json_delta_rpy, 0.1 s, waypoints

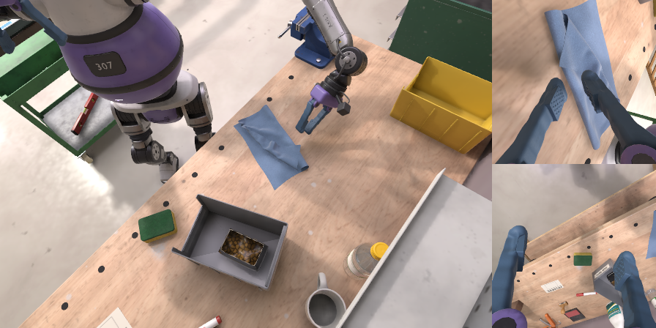R 375 31 421, 0 0 -100, 0 100 0, 100. L 426 595 67, 41 -58 -71, 22 -69 69, 20. Camera 896 475 783, -46 -7 -89, 6 99 -11

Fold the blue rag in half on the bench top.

{"right": {"position": {"x": 0.0, "y": 0.0, "z": -0.5}}, "left": {"position": {"x": 6.1, "y": 5.6, "z": -9.7}, "rotation": {"roll": -7.9, "pitch": -0.7, "yaw": 3.4}}}
